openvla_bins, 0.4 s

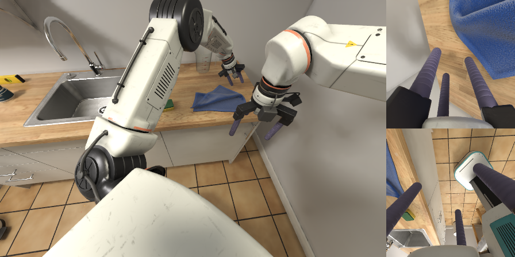R 190 -5 442, 0 57 82, 79 50 -35, 116. L 275 -300 805, 54 43 73, -80 53 28, 57. Camera 1474, 0 -57 -82

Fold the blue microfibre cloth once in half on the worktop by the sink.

128 128 128 128 128 128 255 90 134 145 134 114 160 126
